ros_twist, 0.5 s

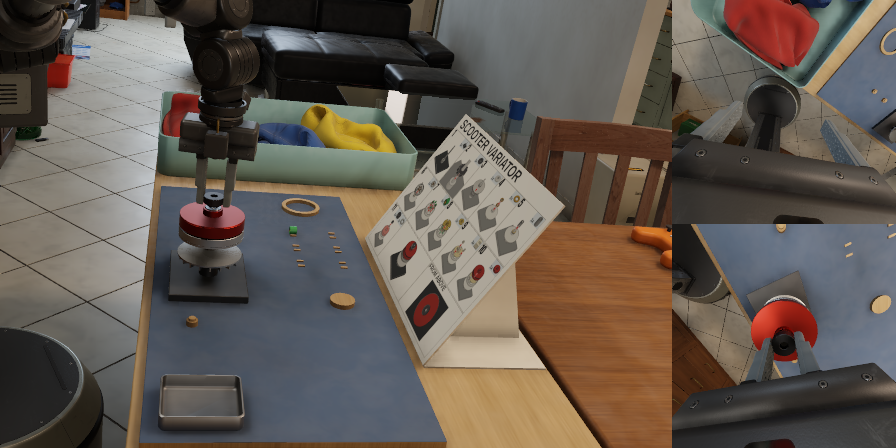R 286 -563 157, -1 1 -100, 86 -52 -1, 29. L 386 -28 324, 0 0 -100, 0 -100 0, 110. Base. Camera -190 -1580 623, 52 75 -40, 85 -52 13

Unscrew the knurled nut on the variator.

right_twist: {linear: {x: 0.000, y: 0.000, z: 0.001}, angular: {x: 0.00, y: 0.01, z: 1.08}}
right_gripper: {position: 0.024}
left_twist: {linear: {x: 0.000, y: 0.000, z: 0.000}, angular: {x: 0.00, y: 0.00, z: 0.00}}
left_gripper: {position: 0.110}
cmd_vel: {linear: {x: 0.000, y: 0.000}, angular: {z: 0.000}}
